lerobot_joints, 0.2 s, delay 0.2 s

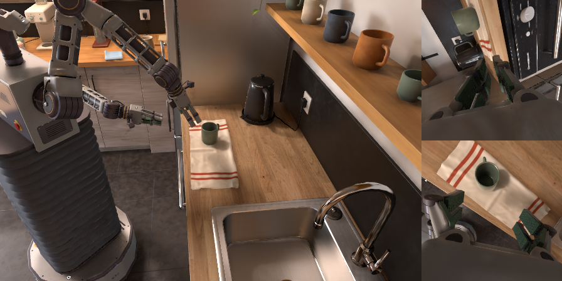R joints 154 -17 134 129 66 36 -62, 439 -512 190, 35 -17 -92, -43 -90 0, 106. L joints 53 12 -91 107 -13 -53 -17, 471 -259 53, 67 -67 -30, -21 21 -95, 17. Torso joints 384. Camera -359 -1255 898, 62 49 -61, 63 -78 1
{"right_j1.pos": 154.5, "right_j2.pos": -16.6, "right_j3.pos": 134.3, "right_j4.pos": 128.8, "right_j5.pos": 65.8, "right_j6.pos": 35.7, "right_j7.pos": -61.6, "right_grip.pos": 94, "left_j1.pos": 52.7, "left_j2.pos": 12.1, "left_j3.pos": -90.6, "left_j4.pos": 107.4, "left_j5.pos": -13.1, "left_j6.pos": -52.8, "left_j7.pos": -17.4, "left_grip.pos": 15, "t1.pos": 383.6}

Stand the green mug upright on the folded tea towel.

{"right_j1.pos": 157.1, "right_j2.pos": -17.0, "right_j3.pos": 133.7, "right_j4.pos": 130.4, "right_j5.pos": 62.6, "right_j6.pos": 36.1, "right_j7.pos": -60.4, "right_grip.pos": 94, "left_j1.pos": 52.7, "left_j2.pos": 12.1, "left_j3.pos": -90.6, "left_j4.pos": 107.3, "left_j5.pos": -13.1, "left_j6.pos": -52.8, "left_j7.pos": -17.4, "left_grip.pos": 15, "t1.pos": 383.7}
